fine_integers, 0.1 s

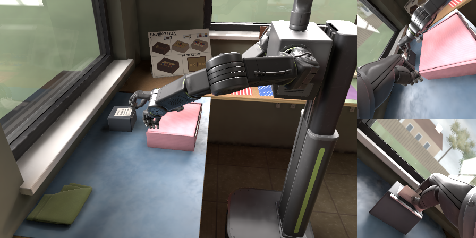R 718 -18 103, 61 6 -79, 78 8 61, 0, tips 11 35 103, 16 41 105, 3 43 104, -9 41 101, -23 41 91. L 549 192 148, 5 -7 -100, -50 86 -9, 0, tips 11 -56 95, 17 -34 102, 3 -39 102, -10 -42 102, -23 -44 91. Base. Camera 296 1092 753, 15 -84 -52, -98 -17 -1
71751,-1756,10319,17525,19454,6675,0,1146,3463,10284,1623,4131,10483,304,4295,10371,-949,4083,10085,-2278,4067,9135,54885,19244,14750,-8036,30071,-1271,0,1051,-5592,9538,1705,-3439,10231,282,-3897,10188,-1047,-4209,10238,-2321,-4420,9140,0,0,0

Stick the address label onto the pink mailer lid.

72101,-1822,10974,17519,19452,6674,0,1458,4742,9746,1648,2948,9938,343,4084,10239,-945,4065,10077,-2354,4131,9123,54902,19213,14737,-8036,30073,-1267,0,1689,-6953,8545,1535,-2201,9504,396,-3607,10030,-1048,-4225,10246,-2327,-4414,9140,-22,-14,-2
